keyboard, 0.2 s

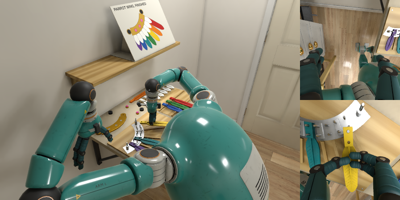R 0 725 919, -1 100 -1, 12 1 99, 0, tips 0 -8 130, 12 7 131, -12 7 131. L -203 539 530, 0 100 0, 58 0 82, 126, tips 0 75 145, 12 -74 147, -12 -74 147. Base. Camera 774, -1 53 85, 100 2 0

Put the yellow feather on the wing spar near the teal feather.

R> a15 s26 q5
